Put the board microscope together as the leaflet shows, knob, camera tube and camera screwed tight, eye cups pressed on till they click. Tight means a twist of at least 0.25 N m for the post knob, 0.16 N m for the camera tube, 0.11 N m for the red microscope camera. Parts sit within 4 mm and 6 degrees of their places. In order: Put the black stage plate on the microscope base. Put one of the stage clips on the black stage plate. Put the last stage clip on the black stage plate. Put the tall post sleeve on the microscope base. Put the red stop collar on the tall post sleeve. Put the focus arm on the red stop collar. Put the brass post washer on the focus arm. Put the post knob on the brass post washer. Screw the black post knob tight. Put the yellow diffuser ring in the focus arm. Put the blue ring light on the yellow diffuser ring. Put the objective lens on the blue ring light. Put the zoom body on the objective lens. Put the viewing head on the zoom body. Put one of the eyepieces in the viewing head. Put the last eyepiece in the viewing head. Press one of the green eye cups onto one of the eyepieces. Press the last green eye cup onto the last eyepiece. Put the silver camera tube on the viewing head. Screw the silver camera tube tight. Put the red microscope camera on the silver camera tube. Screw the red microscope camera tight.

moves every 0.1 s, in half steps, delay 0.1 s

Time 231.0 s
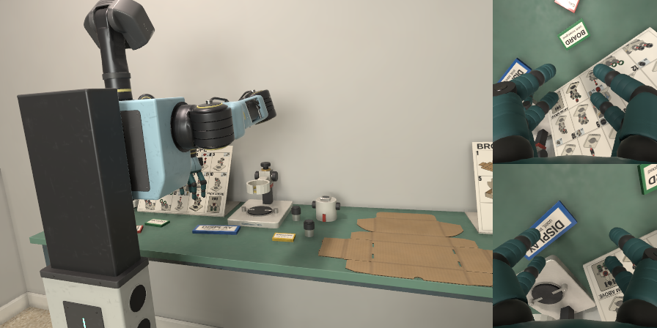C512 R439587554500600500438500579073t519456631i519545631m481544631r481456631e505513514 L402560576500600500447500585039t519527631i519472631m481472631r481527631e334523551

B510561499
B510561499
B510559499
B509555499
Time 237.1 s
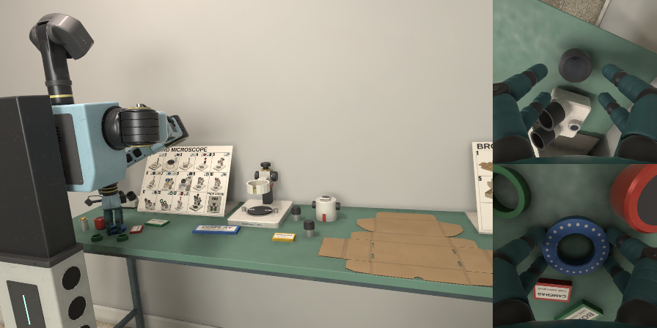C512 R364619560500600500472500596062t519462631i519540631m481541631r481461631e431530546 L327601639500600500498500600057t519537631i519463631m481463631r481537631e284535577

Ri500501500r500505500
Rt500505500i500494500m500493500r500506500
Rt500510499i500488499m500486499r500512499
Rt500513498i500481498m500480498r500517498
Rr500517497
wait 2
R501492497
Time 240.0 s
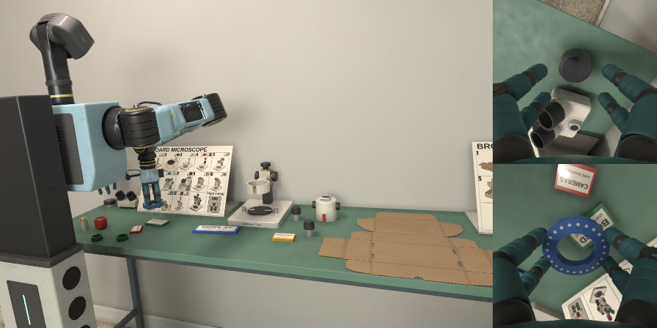C512 R404596563499600501461499592058t519464631i519538631m481539631r481463631e467514534 L327601639500600500498500600057t519537631i519463631m481463631r481537631e284534577

R615468507499490498500e567478430
R615466508499490498500e562486428
R615468506499490498500e555492428
R617468508499490498500e546492431
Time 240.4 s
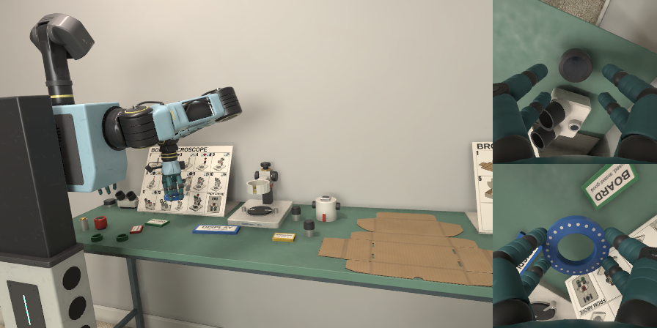C512 R424591565499600501455499589058t519464631i519538631m481539631r481463631e480510521 L327601639500600500498500600057t519537631i519463631m481463631r481537631e284534577

R617468508499490498500
R617468508499490498500
R617468508499490498500
R615468506500490500500
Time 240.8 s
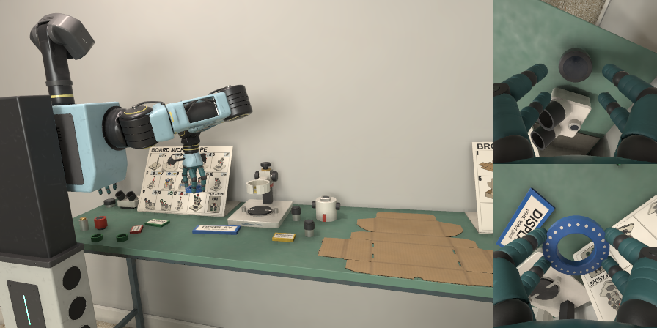C512 R445585567499600501450499586058t519464631i519538631m481539631r481463631e488509508 L327601639500600500498500600057t519537631i519463631m481463631r481537631e284534577

R615468506500490500500
R616468506499490498500e513496459
R617466508499490498500
R615466508499490498500
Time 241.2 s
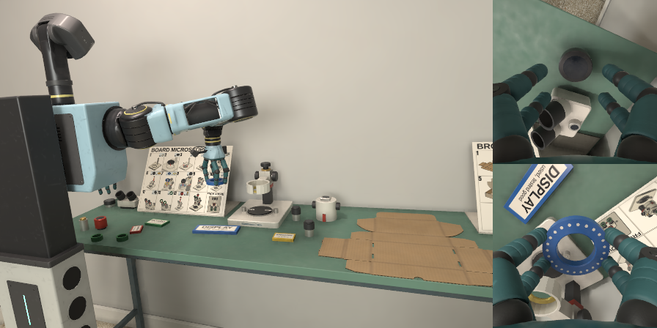C512 R465579568499600500444499583058t519464631i519538631m481539631r481463631e492510498 L327601639500600500498500600057t519537631i519463631m481463631r481537631e284534577

R615466508499490498500
R615468508501490497500
R615468507501490497500
R610478506501490497500
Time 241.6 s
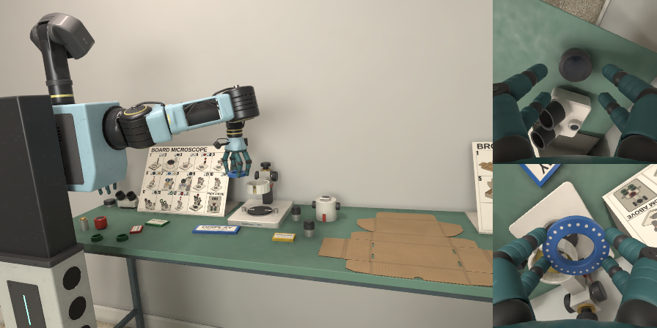C512 R486574570499600501439499579058t519464631i519538631m481539631r481463631e493510494 L327601639500600500498500600057t519537631i519463631m481463631r481537631e284534577

R599490505499490498500e496498512
R569514503e496502518
R539532501e497508516
R515530499e498508507
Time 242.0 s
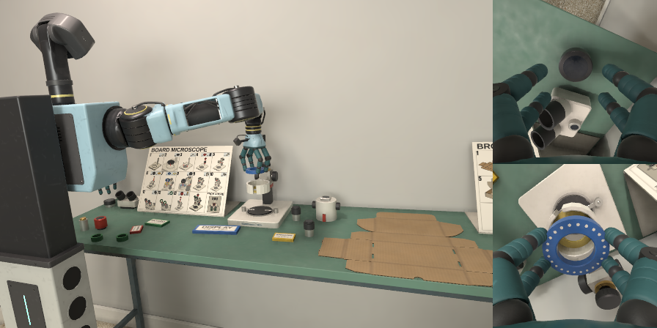C512 R501574571499600500435499576058t519464631i519538631m481539631r481463631e493510495 L327601639500600500498500600057t519537631i519463631m481463631r481537631e284534577

hold
hold
hold
hold
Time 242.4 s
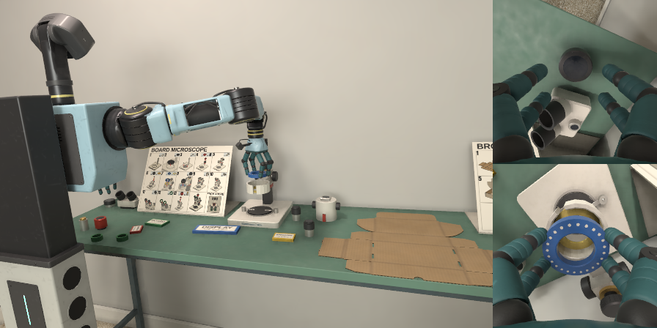C512 R503577571499600500435499576058t519464631i519538631m481539631r481463631e493511495 L327601639500600500498500600057t519537631i519463631m481463631r481537631e284534577

hold
R497498499
R496498499
hold
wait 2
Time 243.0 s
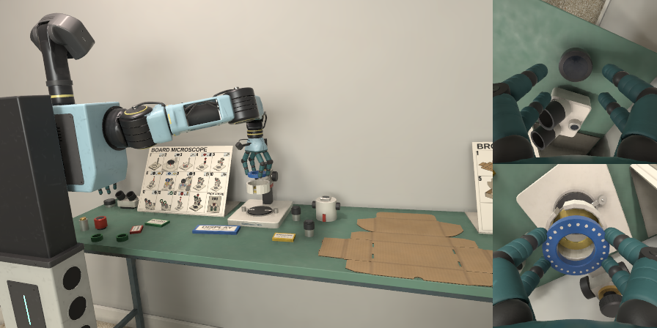C512 R502577572500600500435500576058t519464631i519538631m481539631r481463631e493511496 L327601639500600500498500600057t519537631i519463631m481463631r481537631e284534577

R499514498
R499530498
R499538498
R499534498i501482498m501482498r501516498
R499520498i501482498m501482498r501516498
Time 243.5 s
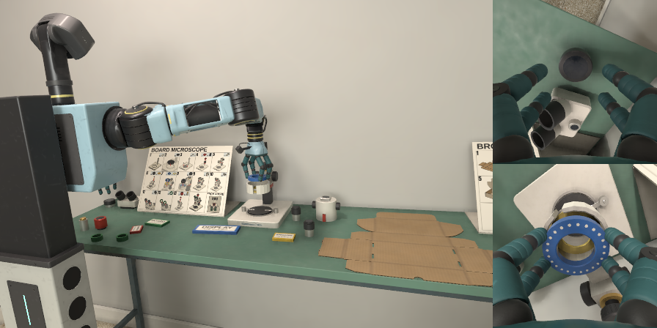C512 R502581572499600500435500576058t519464631i519538631m481539631r481463631e493512496 L327601639500600500498500600057t519537631i519463631m481463631r481537631e284534577

Ri501482498m501482498r501516498
Ri501483498m501482498r501516498
Ri501483498m501482498r501516498
Ri501483498m501482498r501516498
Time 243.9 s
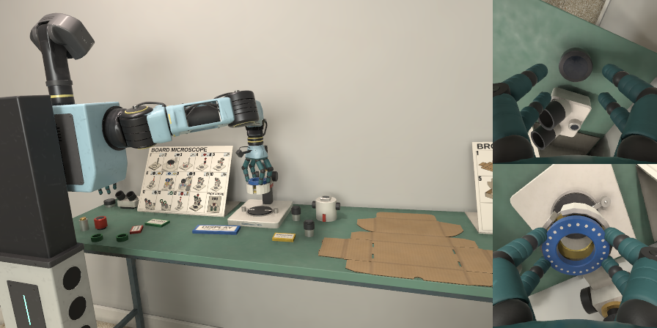C512 R502583572500600500435500576058t519464631i519539631m481540631r481463631e493513497 L327601639500600500498500600057t519537631i519463631m481463631r481537631e284534577

Rt499508499i501487499m501486499r501512499
Rt500503500i500496500m500495500r500504500
Rt500499500i500501500m500501500r500499500
Rt500497500i500503500m500503500r500497500
Rt500495500i500505500m500505500r500495500
Rt500491500i500507500m500507500r500492500
Ri500507500m500507500r500492500
Rt499496500i500504500m500504500r500495500
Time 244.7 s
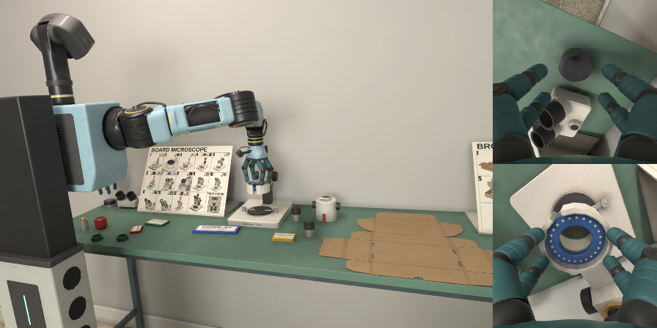C512 R502584572500600500435500576068t519459631i519543631m481544631r481459631e493513497 L327601639500600500498500600057t519537631i519463631m481463631r481537631e284534577

Ri500500499m500499500r500499500
Ri500498500
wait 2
R497496499
R497480499
R499460498
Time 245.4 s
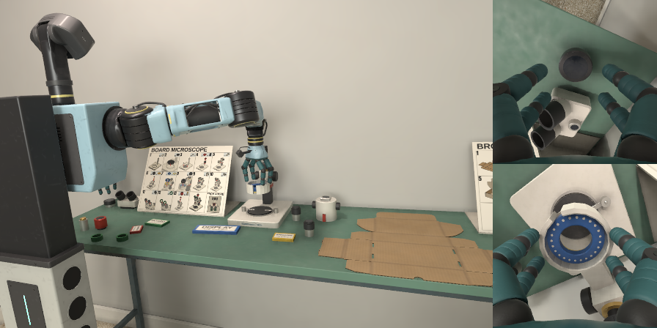C512 R502584572499600500435500576074t518455631i519545631m481546631r481455631e493513497 L327601639500600500498500600057t519537631i519463631m481463631r481537631e284534577

R499448496
R499446496
R499462498
R499482498
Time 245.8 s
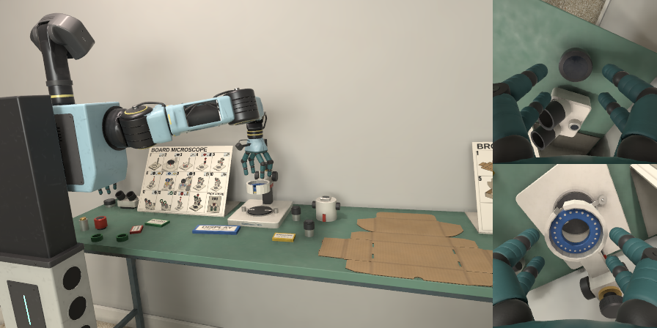C512 R502576572500600501435499576074t518455631i519545631m481546631r481455631e493511495 L327601639500600500498500600057t519537631i519463631m481463631r481537631e284534577

hold
hold
R474500486
R445502470e505496473
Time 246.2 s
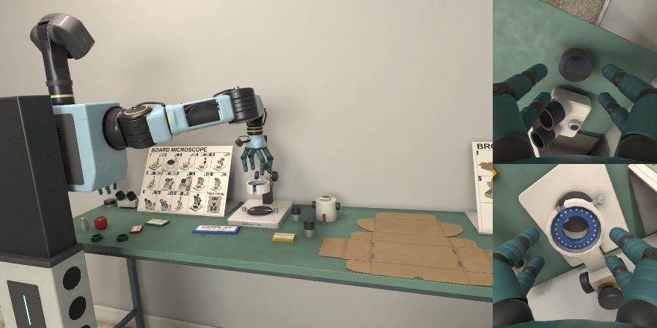C512 R502574572499600500435500576074t518455631i519545631m481546631r481455631e493511495 L327601639500600500498500600057t519537631i519463631m481463631r481537631e284534577

R414504454e508496457
R395508442
R382510435
R379510432
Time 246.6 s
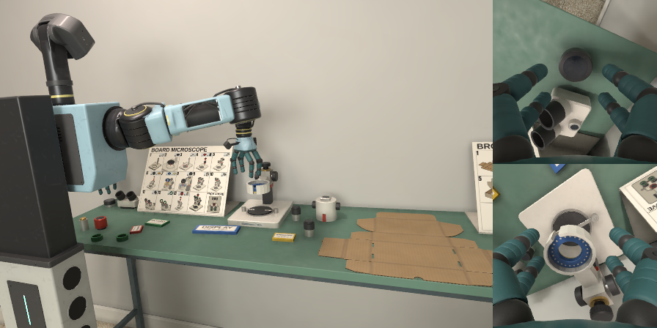C512 R490575565500600501435500576074t518455631i519545631m481546631r481455631e494510488 L327601639500600500498500600057t519537631i519463631m481463631r481537631e284534577

R379510432
R384510435
R401508446
R424506459
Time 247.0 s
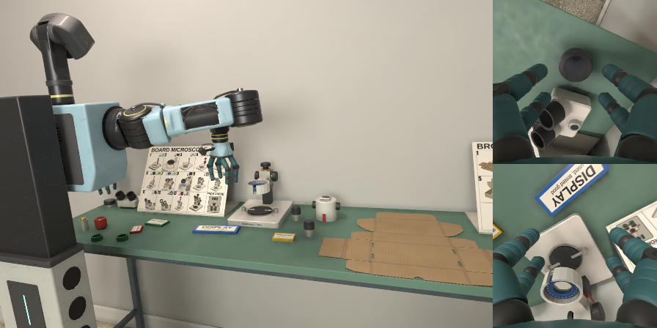C512 R469576554501600501435500576074t518455631i519545631m481546631r481455631e495512482 L327601639500600500498500600057t519537631i519463631m481463631r481537631e284534577

R455504475
hold
hold
R499500496
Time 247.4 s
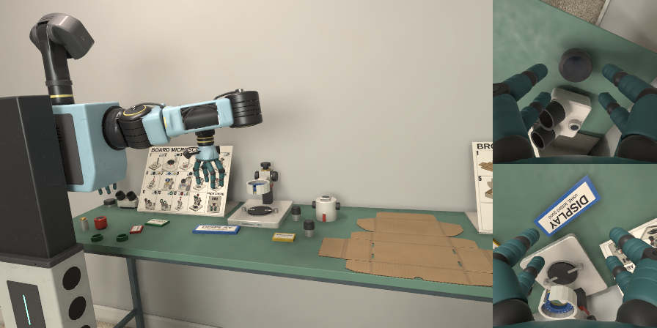C512 R459577549500600501435500576074t518455631i519545631m481546631r481455631e495513481 L327601639500600500498500600057t519537631i519463631m481463631r481537631e284534577

hold
L499502496
L497518497
R499498498 L497536497
L497552499
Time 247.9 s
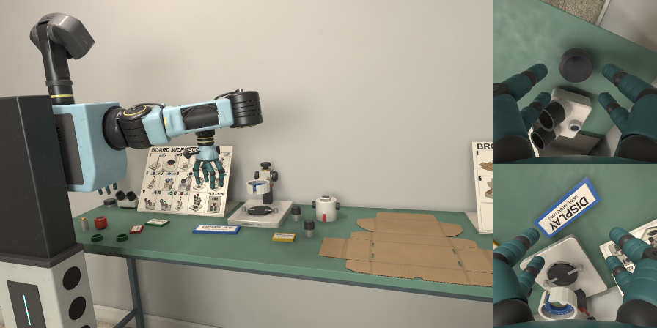C512 R459577549500600500435500576074t518455631i519545631m481546631r481455631e495513481 L327602639500600500498500600057t519537631i519463631m481463631r481537631e284534577

L499558498
L499552498
L499540498
L499524498
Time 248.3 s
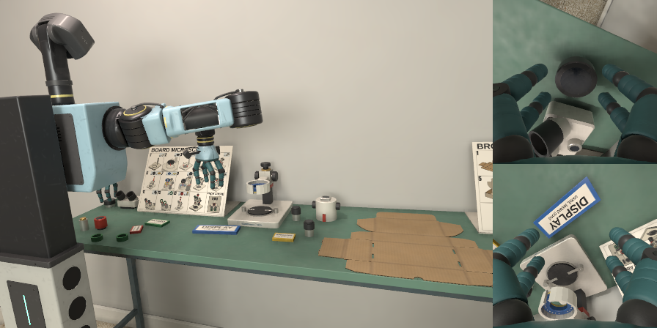C512 R459577549500600500435500576074t518455631i519545631m481546631r481455631e495513481 L327612639500600499498501600057t519537631i519463631m481463631r481537631e286538577

hold
hold
hold
Lt500495500i500505500m500505500r500495500
hold
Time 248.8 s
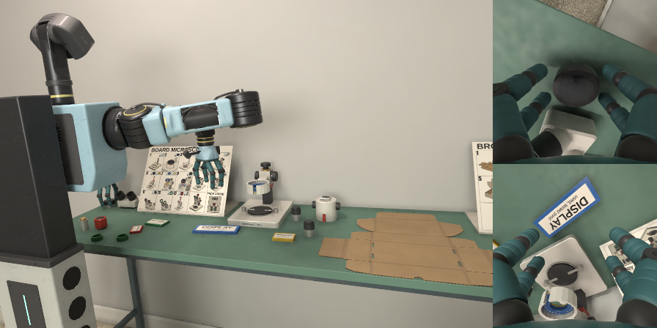C512 R459577549500600500435500576074t518455631i519545631m481546631r481455631e495513481 L327615639500600500498500600057t519537631i519463631m481463631r481537631e287540577

Lm500505500r500495500
Lt500495500i500505500m500505500r500495500
Lt500495500i500505500m500505500r500495500
Lm500505500r500495500
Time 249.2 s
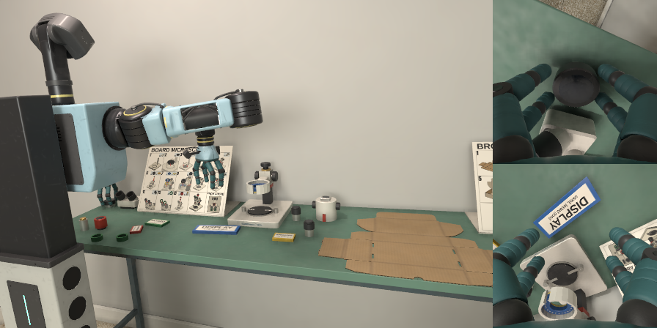C512 R459577549500600500435500576074t518455631i519545631m481546631r481455631e495513481 L327615639500600500498500600047t519531631i519468631m481468631r481532631e287540577

Lt500496500i500504500m500505500r500495500
Lt500496500i500504500m500505500r500495500
Lt500496500i500504500m500505500r500495500
Lt500501500i500504500m500499500r500501500
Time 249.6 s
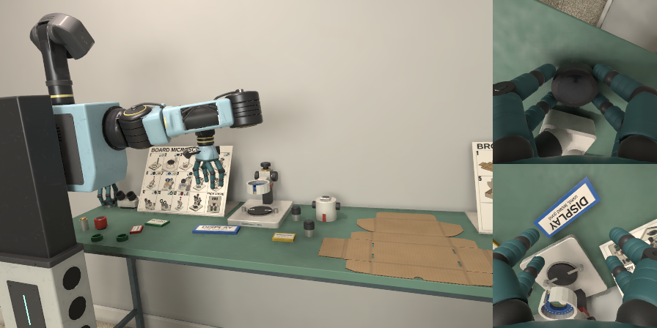C512 R459577549500600500435500576074t518455631i519545631m481546631r481455631e495513481 L327615639500600500498500600038t519526631i519473631m481473631r481527631e287540577

Lt500498500m500504499r500496499
Lt500493498i500511497m500512497r500488497
Lt500487497i500517495m500520494r500480494
Lt500487496i500519494m500520494r500479494
L499496498
L499486498r500481494
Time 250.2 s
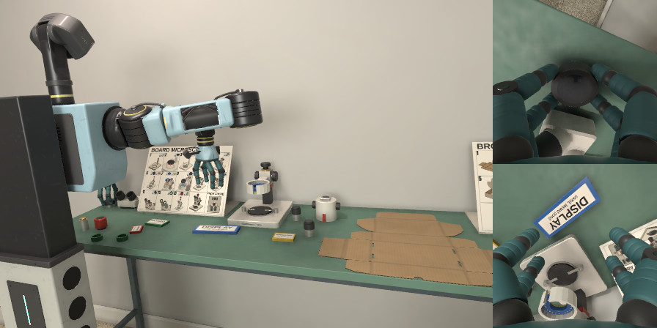C512 R459577549500600500435500576074t518455631i519545631m481546631r481455631e495513481 L327615639500600500498500600033t519524630i519475631m481475631r481525631e287540577

L499472498t499489497
L499458498m500520494
L499450498
L499452498
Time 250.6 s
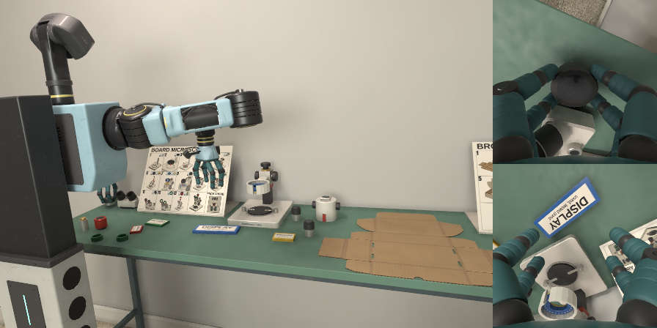C512 R459577549500600500435500576074t518455631i519545631m481546631r481455631e495513481 L327611639500600500498500600032t519524630i519475631m481475631r481524631e286538576

L499458498
L499472498
L499486498
hold
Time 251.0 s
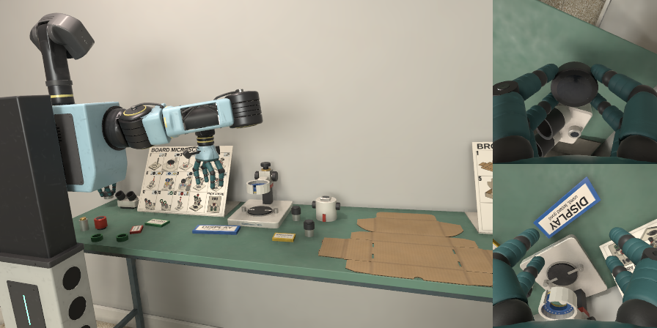C512 R459577549500600500435500576074t518455631i519545631m481546631r481455631e495513481 L327604639500600500498500600032t519524630i519475631m481475631r481524631e284536576

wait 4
L497498499
hold
hold
hold
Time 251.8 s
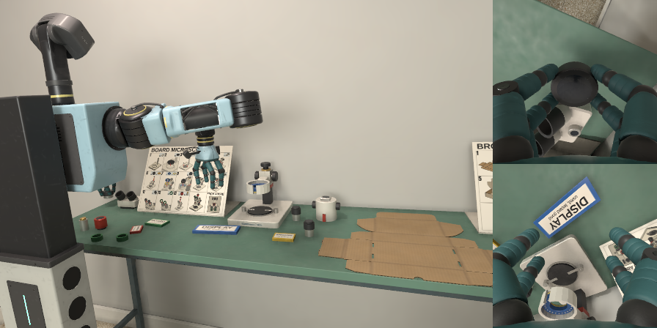C512 R459577549500600500435500576074t518455631i519545631m481546631r481455631e495513481 L326604639500600500498500600032t519524630i519475631m481475631r481524631e284536576

L501474496
L503448490
L510424475
L521416457e476470493
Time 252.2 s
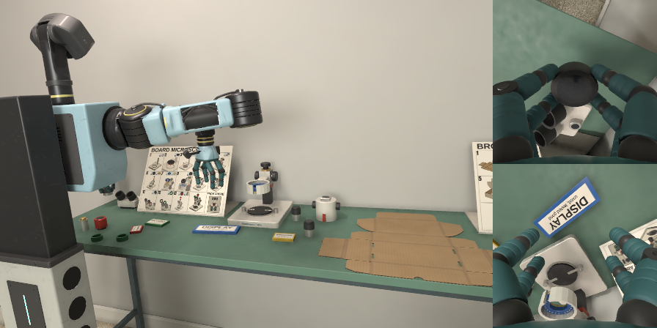C512 R459577549500600500435500576074t518455631i519545631m481546631r481455631e495513481 L327599639500600500498500600032t519524630i519475631m481475631r481524631e283534576

L533428431e470474487
L543448411e472480487
Re499490503 L547466399
L550476396
